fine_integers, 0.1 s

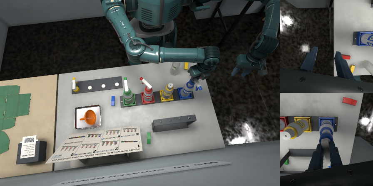R 427 150 250, 0 0 -100, -24 97 0, 15. L 434 374 254, 14 -4 -99, -26 -97 0, 40. Base. Camera 749 -167 1021, -34 3 -94, 13 99 -1
42715,15031,25030,-3836,31151,2,1488,43425,37443,25401,30900,-4018,2183,4028,0,0,0

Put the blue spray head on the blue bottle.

42613,15030,24730,-3838,31140,8,861,43424,37446,25399,30900,-4017,2183,4028,-17,-27,-1
